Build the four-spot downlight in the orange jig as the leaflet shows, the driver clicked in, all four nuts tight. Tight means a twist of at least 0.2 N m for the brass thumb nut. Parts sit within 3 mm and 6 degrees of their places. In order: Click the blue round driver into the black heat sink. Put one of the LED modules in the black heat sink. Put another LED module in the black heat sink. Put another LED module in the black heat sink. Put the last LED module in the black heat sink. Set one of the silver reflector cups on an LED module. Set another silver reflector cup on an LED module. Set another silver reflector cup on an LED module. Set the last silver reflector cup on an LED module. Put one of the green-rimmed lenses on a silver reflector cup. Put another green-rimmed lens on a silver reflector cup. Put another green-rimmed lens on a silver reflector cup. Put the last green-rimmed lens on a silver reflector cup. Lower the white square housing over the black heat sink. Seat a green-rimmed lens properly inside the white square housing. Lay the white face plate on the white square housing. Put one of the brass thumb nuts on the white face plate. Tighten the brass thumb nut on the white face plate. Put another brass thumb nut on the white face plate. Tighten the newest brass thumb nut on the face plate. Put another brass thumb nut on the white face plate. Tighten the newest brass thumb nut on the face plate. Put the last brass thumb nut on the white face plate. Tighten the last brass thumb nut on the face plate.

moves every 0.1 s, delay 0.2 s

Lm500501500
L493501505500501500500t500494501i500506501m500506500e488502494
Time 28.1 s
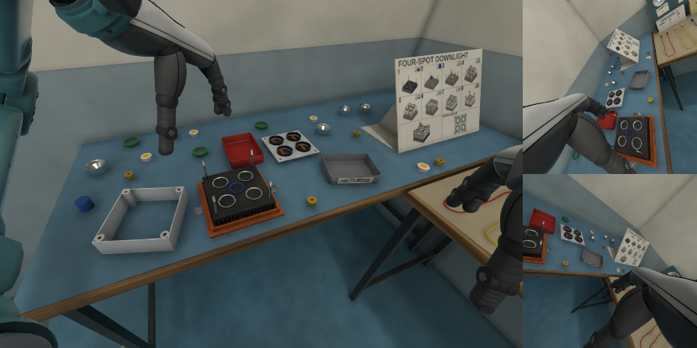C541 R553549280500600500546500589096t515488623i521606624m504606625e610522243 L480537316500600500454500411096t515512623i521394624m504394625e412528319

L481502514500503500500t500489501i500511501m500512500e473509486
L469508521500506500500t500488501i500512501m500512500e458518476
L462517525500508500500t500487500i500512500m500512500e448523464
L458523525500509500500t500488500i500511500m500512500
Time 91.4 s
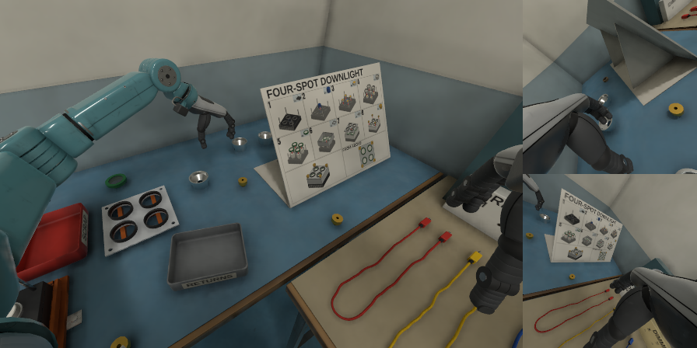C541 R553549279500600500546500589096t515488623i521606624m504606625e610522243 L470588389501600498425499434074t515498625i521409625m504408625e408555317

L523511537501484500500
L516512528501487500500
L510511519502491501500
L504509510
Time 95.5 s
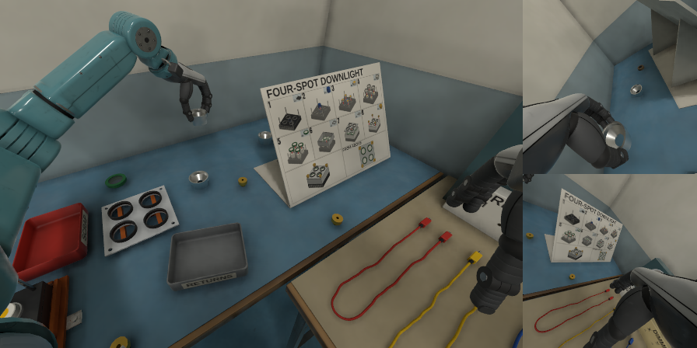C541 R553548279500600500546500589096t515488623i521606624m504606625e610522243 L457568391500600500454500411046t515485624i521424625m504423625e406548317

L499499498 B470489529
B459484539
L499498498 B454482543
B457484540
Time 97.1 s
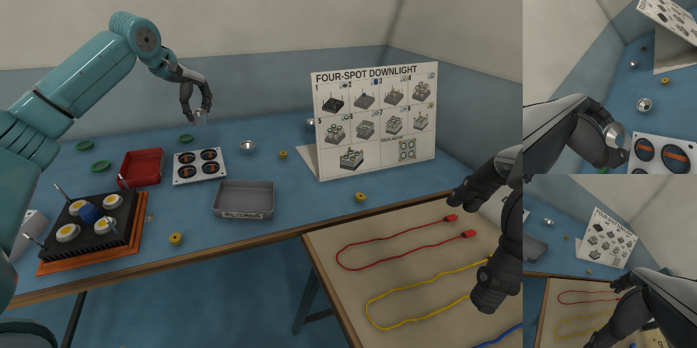C541 R553548280500600500546500589096t515488623i521606624m504606625e610522243 L457567391500600500454500411046t515485624i521424625m504423625e405548317

hold
hold
hold
hold
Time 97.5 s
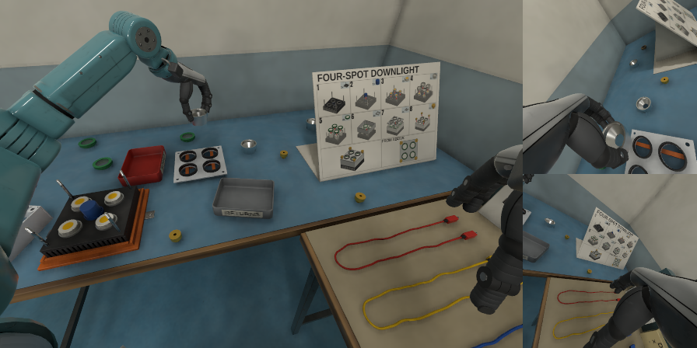C541 R553548279500600500546500589096t515488623i521606624m504606625e610522243 L457568391500600500454500411046t515485624i521424625m504423625e406548317

hold
hold
L493491492500503500500
L485483482500506500500
L475482473500510500500
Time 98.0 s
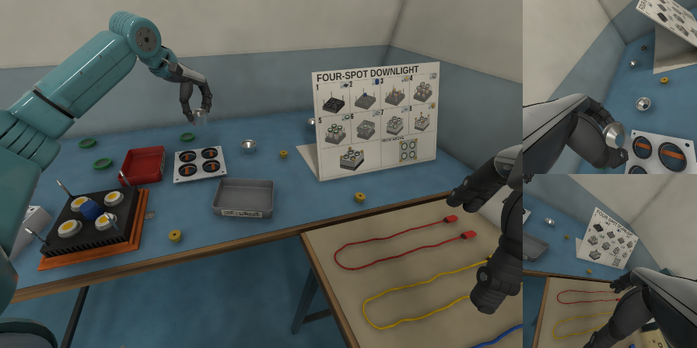C541 R553548279500600500546500589096t515488623i521606624m504606625e610521243 L456567390500600500452500412046t515485624i521424625m504423625e405547316

L470486467500512500500
L467489463500513500500
L466492460499514500500
L466497460499514500500
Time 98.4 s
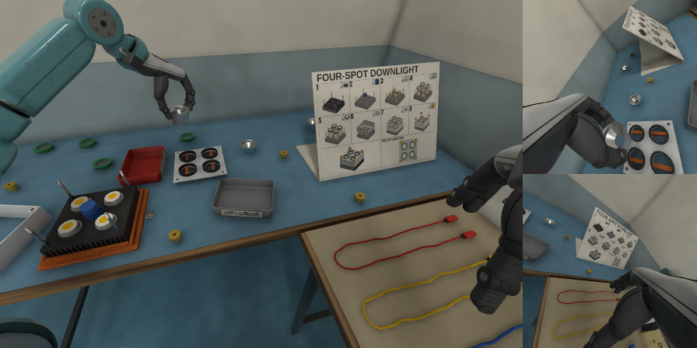C541 R553548279500600500546500589096t515488623i521606624m504606625e610522243 L445560377500600501439501421046t515485624i521424625m504423625e392544306

L465501460499514500500
L465504461499514500500
L466507461499513500500e478481453
L468513462499513500500
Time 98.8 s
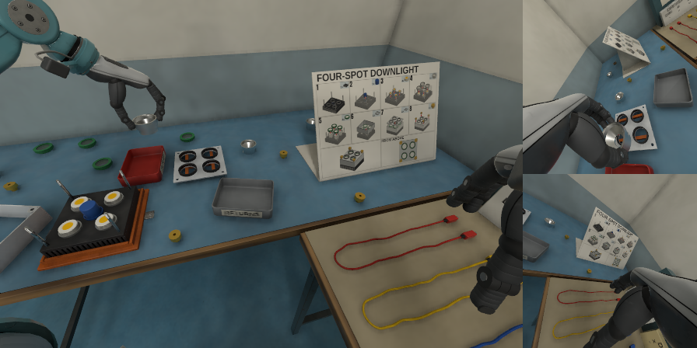C541 R553548279500600500546500589096t515488623i521606624m504606625e610522243 L432560362500600501426500433046t515485624i521424625m504423625e381539293

L469518464499514500500
L471525468499514500500
L474530472499513500500
L480535479499512500500t501488498i501506499m500505499
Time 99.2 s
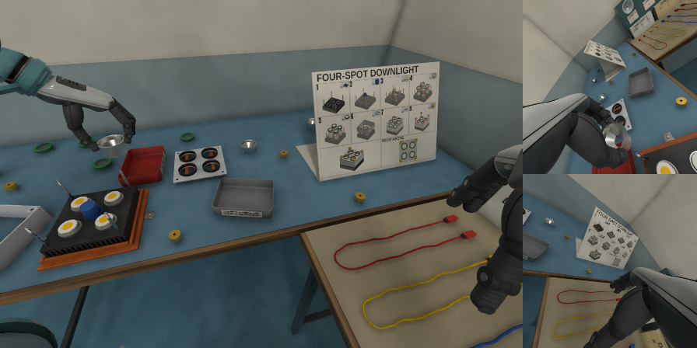C541 R553548279500600500546500589096t515488623i521606624m504606625e610522243 L419565347500600501414500449046t515485624i521425625m504423625e374532273

L487537485499511500500
L493533493499508500500
L497524498500505500500
L499515500
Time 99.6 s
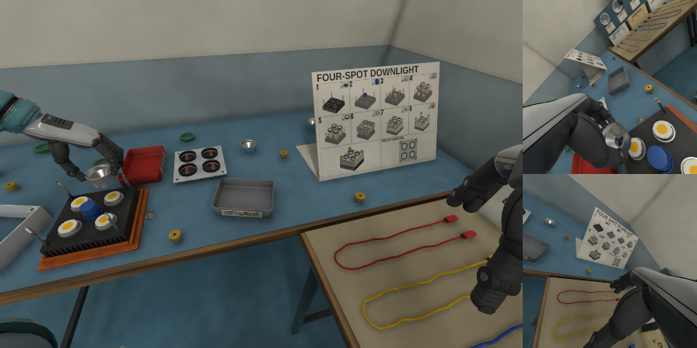C541 R553548279500600500546500589096t515488623i521606624m504606625e610521243 L411582338500600500406500465046t516485624i522425625m504423625e372532264

L500508500500501500500
hold
hold
hold
